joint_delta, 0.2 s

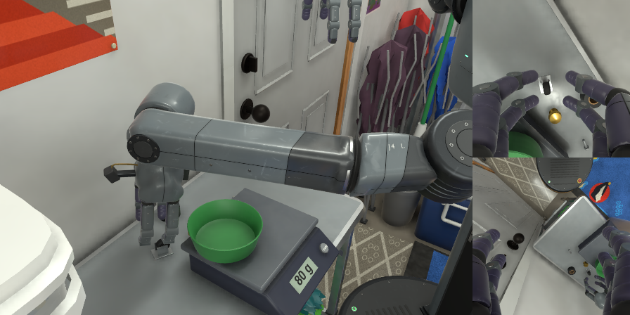R joints -6 138 28 119 -40 80 130, 427 -154 384, 0 0 -100, 0 100 0, 151, tips 22 -87 176, 22 87 176, -22 87 176, -22 -87 176. L joints 70 16 -55 43 -122 81 -64, 839 88 77, 19 -12 -98, 10 -99 14, 40, tips 22 30 176, 22 -29 176, -22 -29 176, -22 29 176. Torso joints 756. Camera 780 714 636, -14 -82 -55, -99 17 0

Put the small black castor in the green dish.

R500503503501502500502500 L498504500506501500501501i500499500m500499500r500501500
